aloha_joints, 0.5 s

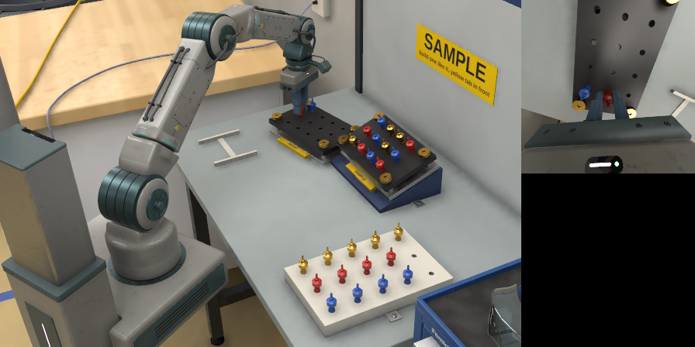R joints -7 49 -6 66 5 66 91, 702 42 873, -1 1 -100, -100 1 1, 18. Torso joints 434. Base. Camera -667 -939 1782, 64 53 -55, 60 -80 -7
[-0.118, 0.855, -0.107, 1.144, 0.096, 1.158, 1.593, 0.16, 0.434, 0.000, 0.000, 0.000]

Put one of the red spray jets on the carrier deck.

[-0.119, 0.862, -0.107, 1.152, 0.097, 1.143, 1.592, 0.26, 0.434, 0.000, 0.000, 0.000]
